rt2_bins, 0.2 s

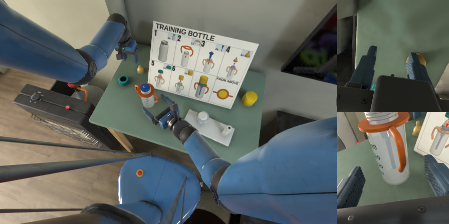R 343 94 56, 48 85 -21, 87 -50 0, 94. L 550 305 53, 11 0 -99, 4 -100 1, 50. Base. Camera 11 -91 764, 40 15 -90, 33 -94 0

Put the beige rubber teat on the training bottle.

0 130 131 127 127 128 128 11 126 125 133 129 127 102 119 128 128 128
